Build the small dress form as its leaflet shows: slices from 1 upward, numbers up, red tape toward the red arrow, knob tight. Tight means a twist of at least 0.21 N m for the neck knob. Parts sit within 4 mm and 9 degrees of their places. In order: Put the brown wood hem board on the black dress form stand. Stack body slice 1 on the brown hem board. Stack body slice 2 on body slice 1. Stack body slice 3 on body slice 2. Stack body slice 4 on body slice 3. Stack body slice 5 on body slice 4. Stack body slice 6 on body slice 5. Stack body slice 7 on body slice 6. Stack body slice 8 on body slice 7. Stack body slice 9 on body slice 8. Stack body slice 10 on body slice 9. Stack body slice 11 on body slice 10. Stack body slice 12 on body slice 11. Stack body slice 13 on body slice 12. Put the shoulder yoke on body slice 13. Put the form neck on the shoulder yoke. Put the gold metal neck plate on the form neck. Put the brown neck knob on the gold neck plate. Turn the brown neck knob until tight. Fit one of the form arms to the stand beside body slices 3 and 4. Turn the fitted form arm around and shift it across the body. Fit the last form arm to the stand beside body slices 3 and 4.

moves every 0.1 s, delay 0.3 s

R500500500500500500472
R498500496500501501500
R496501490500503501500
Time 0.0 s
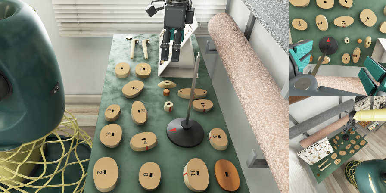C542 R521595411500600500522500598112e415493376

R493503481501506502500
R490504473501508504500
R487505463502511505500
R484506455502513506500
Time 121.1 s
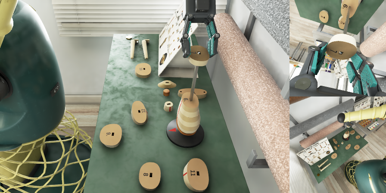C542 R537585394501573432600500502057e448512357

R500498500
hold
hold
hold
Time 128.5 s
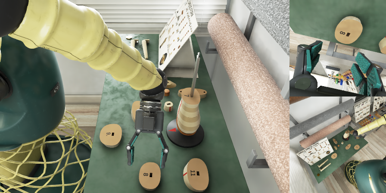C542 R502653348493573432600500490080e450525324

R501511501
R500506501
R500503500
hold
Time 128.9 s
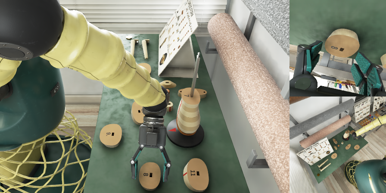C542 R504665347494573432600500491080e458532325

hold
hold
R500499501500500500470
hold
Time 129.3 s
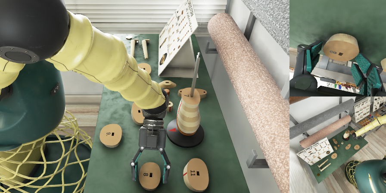C542 R504667347494573432600500491080e459533325

hold
R500500500
hold
hold
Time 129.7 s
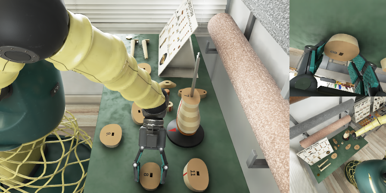C542 R504667347494573432600500491065e459533326

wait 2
R499493500
R498485500
R498475501
R497467502
R498457504
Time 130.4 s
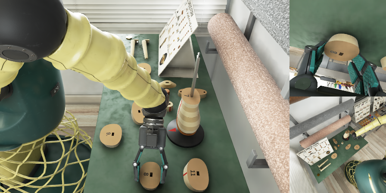C542 R504665347494573432600500491065e458532325

R498450506
R499448509
R500448512
R501448513500499500500
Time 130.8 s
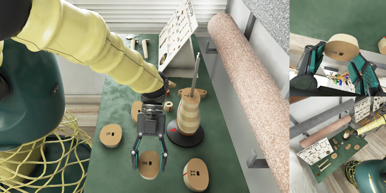C542 R503649348494573432600500491065e449524324

R501448513
R502449514
R504450515499500501500
R504450518
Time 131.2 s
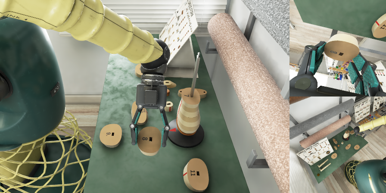C542 R503626353495574432600499492065e436515325

R504451519499499500500
R507452522
R510454524500499500500
R514458528500498500500
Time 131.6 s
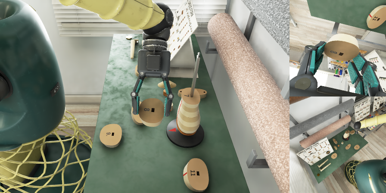C542 R504605360495573432600500493065e427508328

R517462531
R521466535499498500500
R525471537499497500500
R530478536
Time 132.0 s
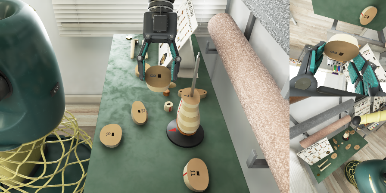C542 R509585371497574432600500495065e424503335

R536486533500498500500
R543498526500497500500
R546509519
R535515511
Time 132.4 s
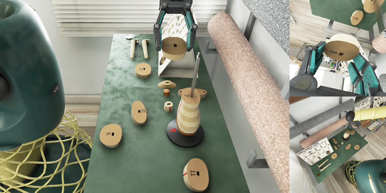C542 R520573386499573432600500498065e430502348

R520516506
R507512502
R502509500500499500500
R501505499500499500500
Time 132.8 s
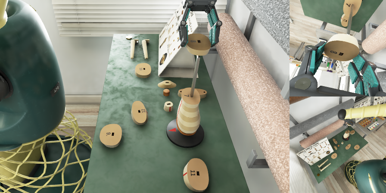C542 R536577393499573432600501500065e443508359

hold
hold
hold
R500500501
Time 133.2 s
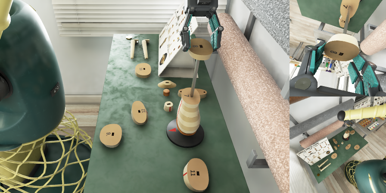C542 R537580393501573432600500501065e446510359

R499500502
R498501502
R499502502
R500502501
R500502500
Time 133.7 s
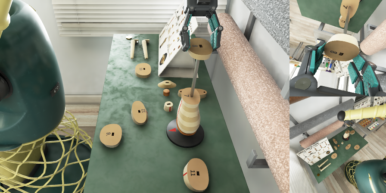C542 R537580394501573432600500501065e446509359

hold
R499502500
R500504501
R500505501
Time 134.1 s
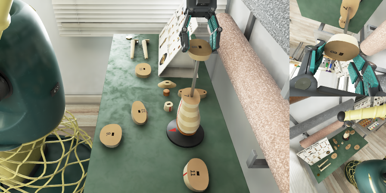C542 R537581394501573432600500501065e446510359

R500505500
R500503500
R500503500
R500503500
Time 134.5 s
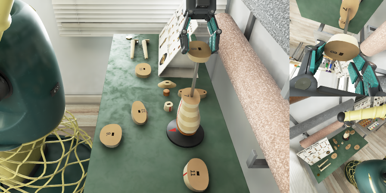C542 R537583394501573432600500501065e446510359

R499503500
R499502500
R500502500
R500503500
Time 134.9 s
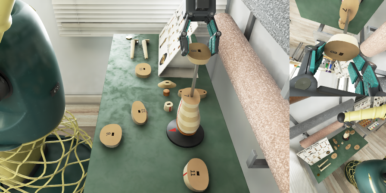C542 R537584394501573432600500501065e447510359

R500504500
R500504500
R500505501
R500505501
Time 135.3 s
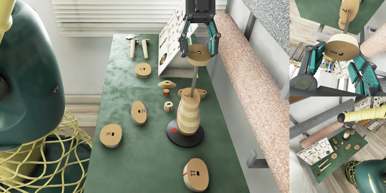C542 R537585394501573432600500501065e447510359

R500505500
R500503500
hold
hold
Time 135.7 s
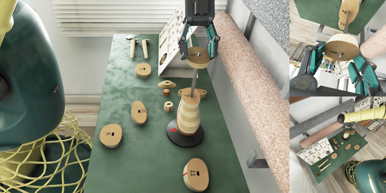C542 R537587394501573432600500501065e448511359

R500503500
R500507500
R500511500
R500515501
R499521501e505504503
